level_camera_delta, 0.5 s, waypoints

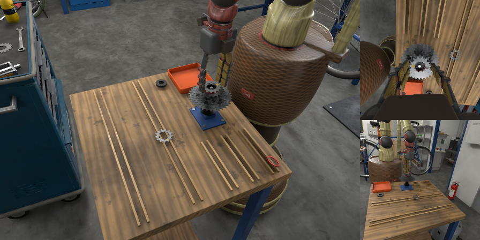R 113 516 677, 0 100 0, -84 0 -55, 64. Base. Camera 668, 2 71 70, 100 -3 0

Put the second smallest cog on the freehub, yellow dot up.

R500510502500502500494 B500501500
